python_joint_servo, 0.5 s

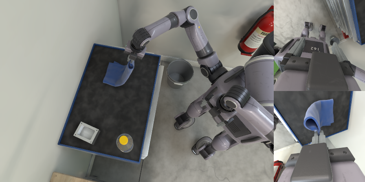R joints -3 125 15 88 113 -91 -36, 397 -514 208, 18 -19 -96, 64 -72 26, 6. L joints 152 -3 -98 71 -28 100 -105, 274 -55 293, 0 0 -100, 0 -100 0, 94. Torso joints 354. Camera 655 -55 1070, -20 -31 -93, -84 54 0
right.servo_j([-0.052, 2.183, 0.257, 1.538, 1.971, -1.590, -0.622])
right.gripper.move(0.006)
left.servo_j([2.646, -0.059, -1.716, 1.232, -0.489, 1.750, -1.830])
left.gripper.move(0.094)
torso.move(0.354)

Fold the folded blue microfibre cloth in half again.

right.servo_j([0.143, 2.069, 0.137, 1.840, 1.991, -1.639, -0.423])
right.gripper.move(0.000)
left.servo_j([2.647, -0.060, -1.716, 1.229, -0.489, 1.751, -1.830])
